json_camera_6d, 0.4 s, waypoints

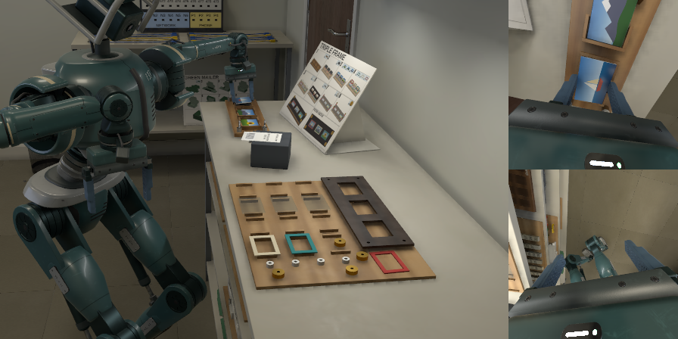R -278 63 1300, -3 92 39, -84 19 -50, 110. L -43 -266 2328, 9 94 34, -99 12 -9, 56. Base. Camera 1513, 3 -92 -39
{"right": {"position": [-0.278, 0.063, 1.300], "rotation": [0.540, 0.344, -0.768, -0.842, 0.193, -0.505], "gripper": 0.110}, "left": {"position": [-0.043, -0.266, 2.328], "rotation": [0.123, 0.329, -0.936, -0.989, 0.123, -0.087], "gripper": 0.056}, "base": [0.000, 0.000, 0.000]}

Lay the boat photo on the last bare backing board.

{"right": {"position": [-0.278, 0.063, 1.300], "rotation": [0.540, 0.344, -0.768, -0.842, 0.193, -0.505], "gripper": 0.110}, "left": {"position": [-0.044, -0.262, 2.332], "rotation": [0.122, 0.369, -0.921, -0.990, 0.107, -0.089], "gripper": 0.047}, "base": [0.000, 0.000, 0.000]}
